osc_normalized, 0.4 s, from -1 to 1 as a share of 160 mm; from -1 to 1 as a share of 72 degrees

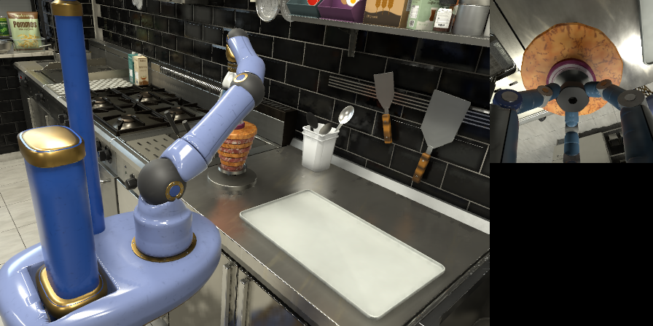R 514 317 266, 0 0 -100, -81 -59 0, 31, tips 0 -23 145, 22 13 146, -18 11 145. Base. Camera -312 -729 673, 59 69 -41, 78 -63 6

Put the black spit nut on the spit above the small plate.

[0.002, 0.002, -0.009, 0.003, -0.001, -0.073, 0.78, 0.000, 0.000, 0.000, 0.000, 0.000, 0.000, 0.000, 0.000, 0.000, 0.000, 0.000, 0.000]
